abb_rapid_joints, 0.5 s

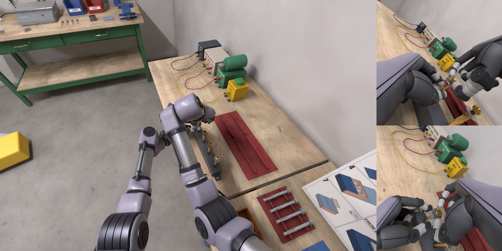R joints 45 -19 69 -44 -92 49, 655 -188 897, -1 1 -100, 66 -75 -1, 12, tips 15 28 108, 23 65 109, 5 43 74, -11 40 66, -27 37 59. L joints 51 -19 34 71 -51 -3, 660 -185 870, -24 -96 -16, -97 25 0, 3, tips 15 -38 124, 21 -56 124, 5 -56 124, -12 -43 55, -28 -40 51. Torso joints 350. Base. Head -16 52. Camera 233 -21 1457, 60 -17 -78, -27 -96 0
T_ROB_R: MoveAbsJ [44.9,-19.0,68.7,-44.1,-91.7,48.9], vmax, fine, tool0;
T_ROB_R: g_MoveTo 11.6;
T_ROB_R: Set_thumb [15.4,27.8,108.4];
T_ROB_R: Set_index [22.6,65.4,109.4];
T_ROB_R: Set_middle [5.0,43.3,74.1];
T_ROB_R: Set_ring [-11.3,40.1,65.9];
T_ROB_R: Set_little [-27.0,37.4,59.0];
T_ROB_L: MoveAbsJ [51.3,-19.1,34.3,71.2,-51.2,-3.3], vmax, fine, tool0;
T_ROB_L: g_MoveTo 2.9;
T_ROB_L: Set_thumb [15.2,-38.0,124.4];
T_ROB_L: Set_index [21.2,-55.5,124.4];
T_ROB_L: Set_middle [5.0,-56.3,124.2];
T_ROB_L: Set_ring [-11.8,-43.0,55.5];
T_ROB_L: Set_little [-27.7,-40.0,51.0];
Set_torso [349.7];
Set_base [0.0,0.0,0.0];
Set_head [-15.6,51.7];

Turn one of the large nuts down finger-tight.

T_ROB_R: MoveAbsJ [41.3,-8.5,85.3,-1.1,-90.2,-8.9], vmax, fine, tool0;
T_ROB_R: g_MoveTo 11.9;
T_ROB_R: Set_thumb [15.3,27.0,108.0];
T_ROB_R: Set_index [22.4,65.4,109.4];
T_ROB_R: Set_middle [5.0,43.4,73.5];
T_ROB_R: Set_ring [-11.3,40.0,66.0];
T_ROB_R: Set_little [-27.4,37.2,58.5];
T_ROB_L: MoveAbsJ [50.9,-19.1,35.1,70.6,-51.5,-2.7], vmax, fine, tool0;
T_ROB_L: g_MoveTo 0.0;
T_ROB_L: Set_thumb [20.7,-70.8,107.6];
T_ROB_L: Set_index [20.2,-40.3,117.3];
T_ROB_L: Set_middle [5.0,-37.0,113.1];
T_ROB_L: Set_ring [-11.6,-42.5,55.8];
T_ROB_L: Set_little [-27.5,-40.1,51.0];
Set_base [0.2,0.2,0.0];
